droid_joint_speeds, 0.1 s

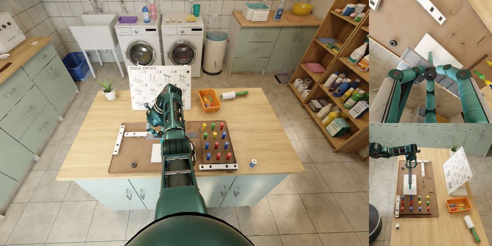R joints -10 52 49 41 -102 93, 606 165 1059, 0 0 -100, 28 -96 0, 29, tips 0 -22 153, 20 11 153, -20 12 153. Torso joints 822. Base. Head 5 49. Camera 108 6 1714, 66 5 -75, 8 -100 0

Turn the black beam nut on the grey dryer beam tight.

[-0.02, 0.27, -0.58, -0.16, -0.18, -0.76, 0.93, 0.000, -0.017, 0.002, 0.000, 0.000, 0.000, 0.000, 0.000, 0.000, 0.000, 0.000, 0.000, 0.00, 0.00, 0.00]
